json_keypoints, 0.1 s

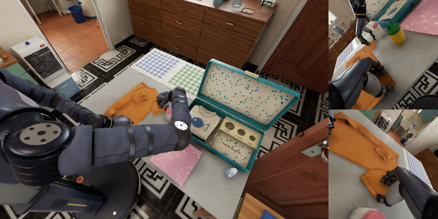R 571 -171 17, 0 0 -100, 21 98 0, 35, tips 15 22 124, 21 71 126, 4 72 126, -12 72 122, -27 74 109. L 314 -97 15, 0 0 -100, -96 30 0, 35, tips 14 -21 124, 21 -71 125, 4 -71 125, -12 -72 122, -28 -74 109. Base. Camera 125 -494 765, 47 33 -82, 57 -82 -1
{"right": {"points": [571.1, -171.0, 137.0, 565.5, -197.7, 16.9, 577.0, -143.9, 17.1], "thumb": [14.9, 21.5, 124.5], "index": [20.7, 71.3, 125.8], "middle": [3.9, 71.7, 125.5], "ring": [-12.5, 72.2, 121.8], "little": [-27.4, 74.1, 109.4]}, "left": {"points": [314.0, -96.6, 135.3, 287.6, -88.9, 15.4, 340.1, -105.1, 15.3], "thumb": [14.4, -21.4, 124.3], "index": [21.0, -71.3, 125.0], "middle": [3.8, -71.3, 124.8], "ring": [-12.5, -72.4, 121.6], "little": [-27.8, -73.9, 109.5]}, "base": [0.0, 0.0, 0.000]}

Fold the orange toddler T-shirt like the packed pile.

{"right": {"points": [571.5, -171.3, 135.0, 565.8, -198.1, 15.0, 577.4, -144.1, 15.1], "thumb": [15.0, 22.0, 124.5], "index": [20.7, 72.3, 125.8], "middle": [3.9, 71.8, 125.5], "ring": [-12.4, 72.4, 121.8], "little": [-27.2, 73.4, 109.4]}, "left": {"points": [314.6, -96.8, 132.2, 287.4, -88.7, 12.2, 340.8, -105.2, 12.1], "thumb": [14.7, -21.8, 124.3], "index": [21.0, -71.5, 125.1], "middle": [3.8, -71.5, 125.2], "little": [-27.7, -73.4, 109.5]}}
